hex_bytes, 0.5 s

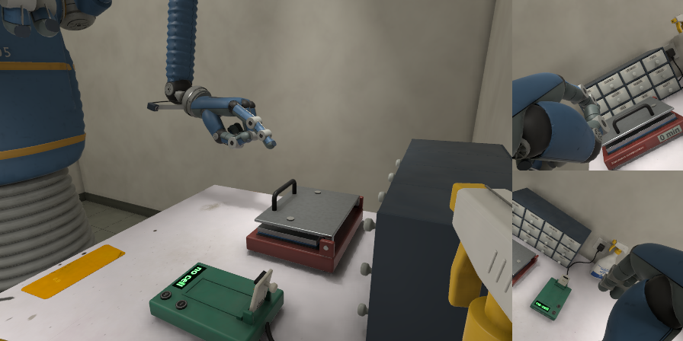R -319 -71 423, 0 100 0, 87 0 -50, 154, tips 26 -17 196, 37 167 199, 7 168 200, -22 168 194. L -36 203 774, 37 86 -35, -74 50 45, 0, tips 56 -124 151, 51 -176 193, 9 -64 103, -18 -60 95. Camera 328, -1 29 96, 100 3 0

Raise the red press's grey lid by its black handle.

7FB80080180080080000080080080080080080080080080080080080096B904B179F887182EFFF800800800800800800800800800800800800
